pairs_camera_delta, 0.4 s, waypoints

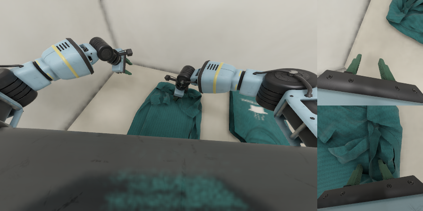R 111 -67 688, -9 34 93, 23 -90 36, 46. L -174 -223 636, 29 5 95, -5 100 -3, 50. Base. Camera 1372, 0 -53 -85

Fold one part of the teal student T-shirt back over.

R: position x=+0 y=+0 z=+0 rotation rx=+0.0 ry=+0.0 rz=-0.1 grip=-18 | L: position x=+0 y=+0 z=+0 | base forward=+0 left=+0 turn_left=+0.0
